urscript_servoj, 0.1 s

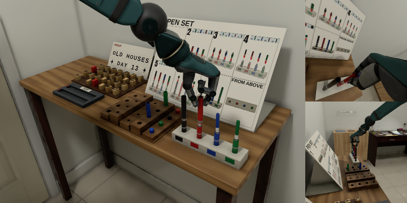R joints 23 39 88 15 1, 676 -249 939, 2 0 -100, 91 -41 1, 1, tips 16 35 124, 16 57 125, 7 45 62. Torso joints 605. Camera 322 -692 1257, 39 78 -48, 88 -48 -7
servoj([0.4081, 0.6781, 1.5378, 0.2669, 0.0164])
rq_move(252)
set_thumb([0.016, 0.035, 0.124])
set_index([0.016, 0.057, 0.125])
set_middle([0.007, 0.045, 0.062])
set_torso([0.605])

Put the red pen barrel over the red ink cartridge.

servoj([0.4074, 0.6837, 1.5392, 0.2594, 0.0168])
rq_move(255)
set_thumb([0.017, 0.045, 0.120])
set_index([0.018, 0.044, 0.121])
